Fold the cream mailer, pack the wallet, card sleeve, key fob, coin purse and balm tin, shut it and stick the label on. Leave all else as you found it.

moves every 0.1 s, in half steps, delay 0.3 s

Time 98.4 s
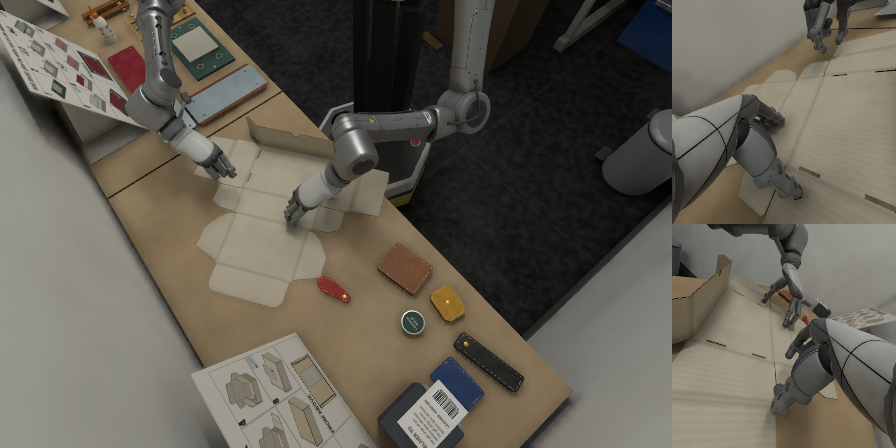C566 R415705376518598489581479446028t515520622i517582623m506547580r489543571e382647478 L474710355490599512587503549104t509507633i525388635m506385635r489387631e573684405

R500500500500500500500
Lm502507502
R500500500
Lm501508502
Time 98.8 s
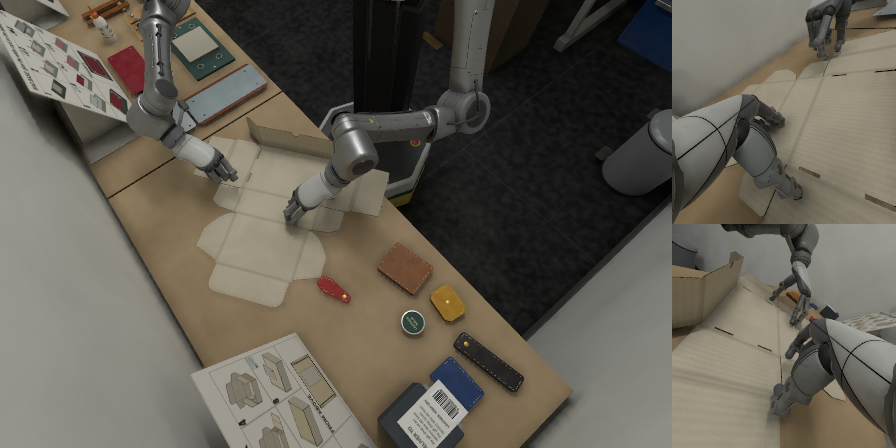C566 R415708377518598489583479449028t515520622i517582623m506547580r489543571e382647477 L474710355490599512587503549104t509507633i525388635m508385635r489387631e572684405

hold
Lm501509502
Lm500509502
Lm500510502
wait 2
Lm500511502
hold
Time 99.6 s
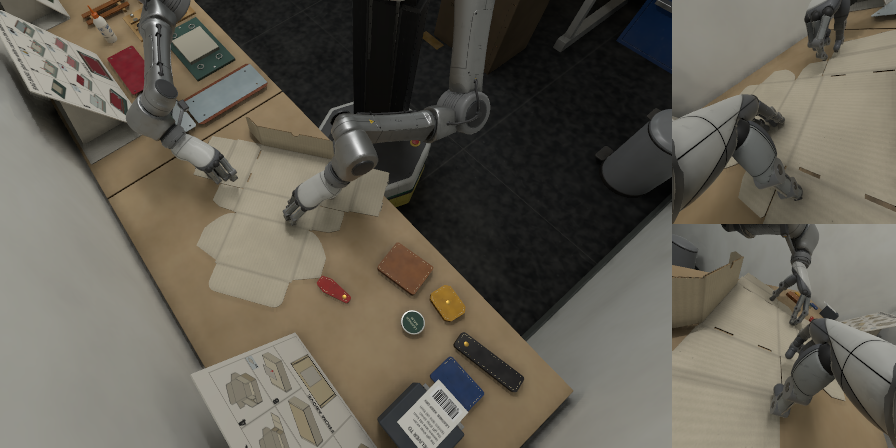C566 R415708377518598489583479449028t515520622i517582623m506547580r489543571e382648477 L474710355490599512588503548104t509508633i525388635m507385634r489387631e572684405

hold
Lm500512503
hold
hold
Lm500513503
hold
Lm500514503
hold
hold
hold
Lm500515503
hold
hold
Lm500516503
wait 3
R488500467500486500500 Lm500517503
R477502437500472500500
R485504431500470500500
R497510450500478502500 Lm500517502
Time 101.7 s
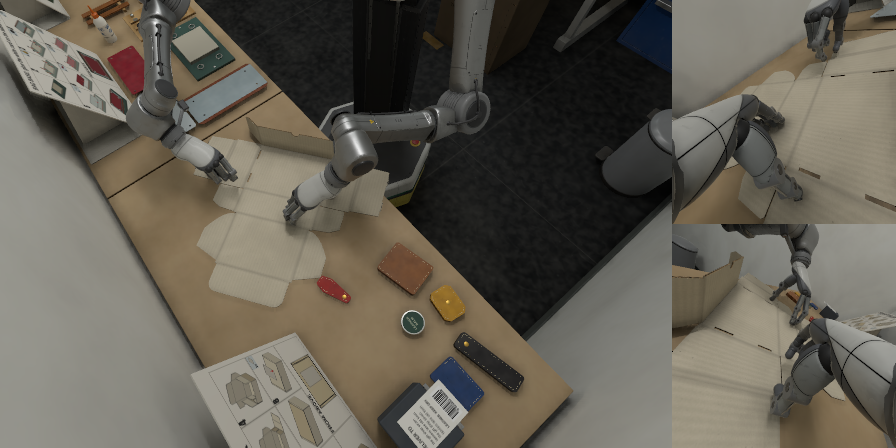C566 R415708377518598489583479449028t515520622i517582623m506547580r489543571e382648477 L473710355490599512588503548104t509508633i525388635m507386635r489387631e573684405

R499506476 Lm500517502
R500502492502496502500
L506528508
hold
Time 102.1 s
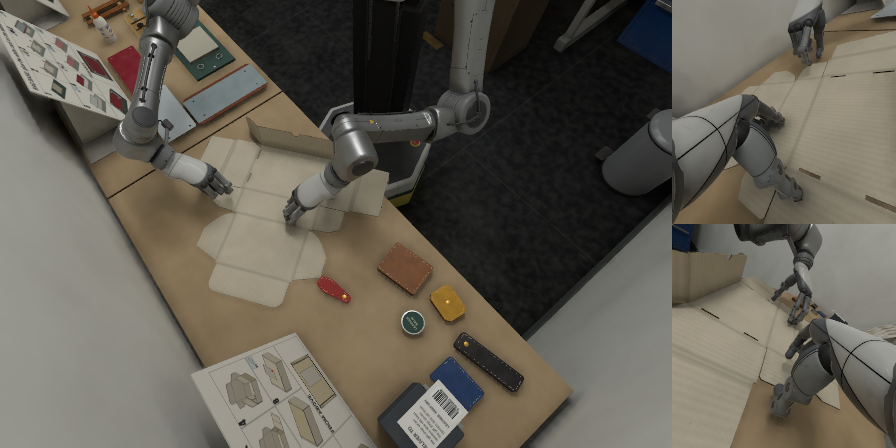C566 R411709365520598492591478465028t515520622i517582623m506547580r489543571e394645456 L473710355489599512588504548104t509509633i525388635m507386635r489387631e572684405

R500502500
R504510500 Lm500518502
R508518498
R512516499
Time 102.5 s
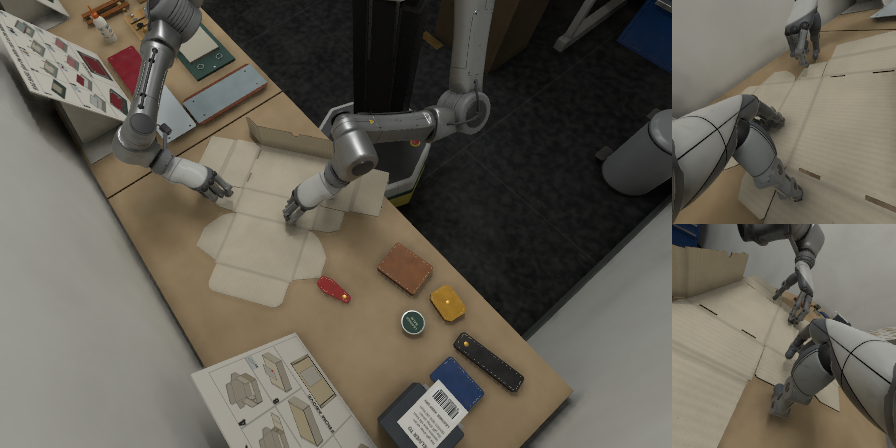C566 R411709364520598493592479466028t515520622i517582623m506547580r489543571e395644455 L473710355489599512588504548104t509509633i525388635m507386635r489387631e572684405

R512508499
R512502499
R512502499
R510502499
